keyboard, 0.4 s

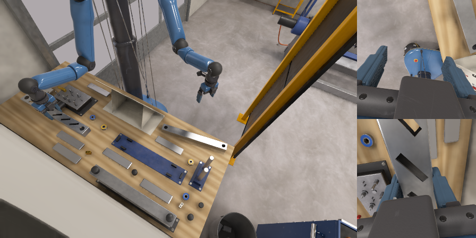R -625 866 551, 1 100 0, -46 0 -89, 50. L 240 814 692, 0 100 0, -86 0 -52, 94. Base. Camera 1884, 7 84 54, 100 -9 0

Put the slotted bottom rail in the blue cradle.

R> x15 B 46 28 -0.2
